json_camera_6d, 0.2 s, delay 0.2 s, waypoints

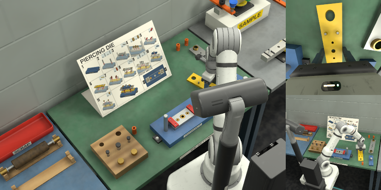R 329 -42 2036, 4 65 76, 63 -61 48, 61. Base. Camera 1556, -5 -65 -76
{"arm": {"position": [0.329, -0.042, 2.036], "rotation": [-0.778, -0.456, 0.432, 0.627, -0.612, 0.483], "gripper": 0.061}, "base": [0.000, 0.000, 0.000]}

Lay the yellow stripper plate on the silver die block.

{"arm": {"position": [0.326, -0.064, 2.009], "rotation": [-0.778, -0.457, 0.431, 0.627, -0.613, 0.481], "gripper": 0.049}, "base": [-0.001, 0.000, 0.000]}
